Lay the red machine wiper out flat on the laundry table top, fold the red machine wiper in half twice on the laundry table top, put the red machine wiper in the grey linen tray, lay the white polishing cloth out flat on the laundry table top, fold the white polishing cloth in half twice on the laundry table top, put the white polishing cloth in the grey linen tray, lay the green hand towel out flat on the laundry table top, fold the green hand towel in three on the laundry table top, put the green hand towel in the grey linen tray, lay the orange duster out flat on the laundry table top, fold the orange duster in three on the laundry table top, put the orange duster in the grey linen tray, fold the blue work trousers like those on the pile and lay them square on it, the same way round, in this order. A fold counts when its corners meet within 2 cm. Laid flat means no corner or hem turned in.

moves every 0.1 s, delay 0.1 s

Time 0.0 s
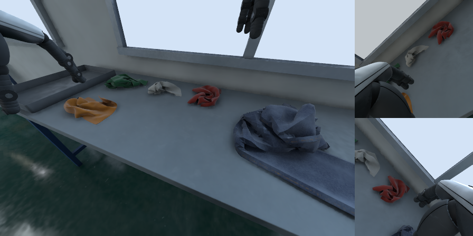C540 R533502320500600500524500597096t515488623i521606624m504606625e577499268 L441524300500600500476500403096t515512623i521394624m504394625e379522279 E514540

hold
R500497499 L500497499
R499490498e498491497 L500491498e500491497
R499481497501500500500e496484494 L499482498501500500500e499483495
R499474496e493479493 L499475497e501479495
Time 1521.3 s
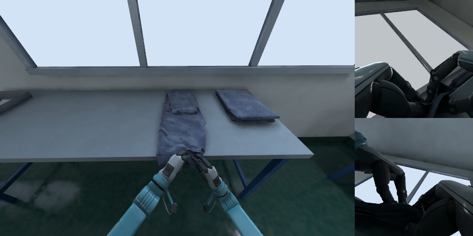C540 R519621322438501579495400497003t517539623i521557625m504557624e571615226 L511617323556547569473588462000t515461625i521450626m507450626e433616225 E500540

Rt502522490
Ri499481492m501492497
Rt502523490m500492497
Rt502523490i500481492
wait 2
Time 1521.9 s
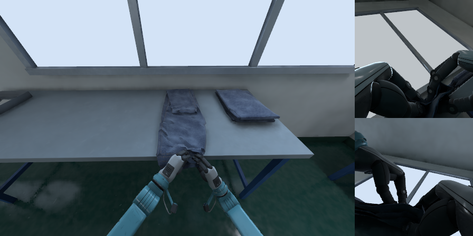C540 R519621322438501579495400497003t517538623i522557625m504556624e571615226 L511617323556547569473588462000t515461625i521450626m507450626e433616225 E500540

Rt501524490i498481492
Rm500492496
hold
Rt503524489
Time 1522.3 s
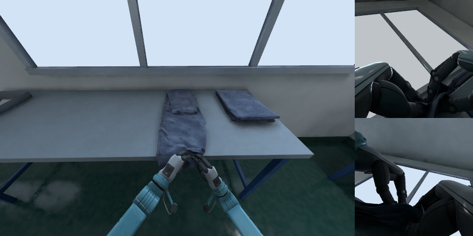C540 R519621322438501579495400497003t515539623i518557625m503556624e571615226 L511617323556547569473588462000t515460625i521450626m507450626e433616225 E500540

Ri502480491
Lt504468485
L500498501t503475489i498514493m498507495
L501496502t502486495i499507497m498503497
L502494502t501502499i500492501m498493500
L501494501t501499500i501498500m499498500
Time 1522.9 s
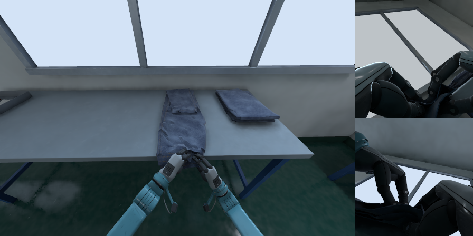C540 R519621322438501579495400497002t515539623i518557625m503556624e571615226 L511616323556547568473588461000t514460625i521448626m504449625e433616225 E500540

L494496493t501505499i500492500m500493500
L487498481t501511499i500488500m500490500
L482497472t501517498i500487500m500488500
L481495470t500502500i500501499m500499500
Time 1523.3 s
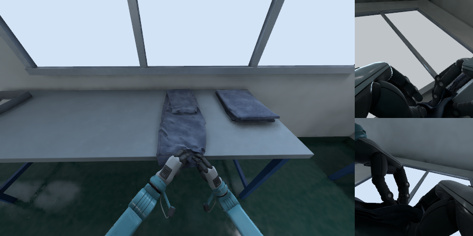C540 R519621322438501579495400497002t515539623i518557625m503556624e571615226 L507614317556547568473588461020t516471624i521435626m504437625e428615219 E500540

L487488481497501503500t499501500i500500499m500498500
L496482494493502506500t499500501i500499500m500497500
L499478502491503507500i500496500m500496500
L500478504490503507500t500501500i500498500
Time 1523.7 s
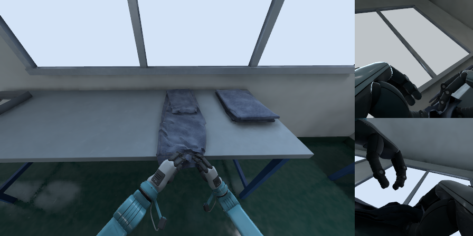C540 R519621322438501579495400497002t515539623i518557625m503556624e571615226 L503608312554556563466583455024t515473624i521434626m504434625e418613222 E500540

L506481510490504509500
L514486519491505510500t500499500i500501500m500501500
L519489525491506511500
L520489526491507511500t500499500m500502500e504480570
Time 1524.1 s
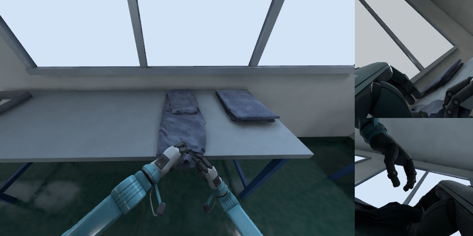C540 R519621322438501579495400497002t515539623i518557625m503556624e571615226 L508602318549571551452570447023t515472624i521434625m504434625e414609245 E500540

L520488526491507511500i500501500e508475567
L520489526490506511500
L522496524491506510500
L525505522493506508500
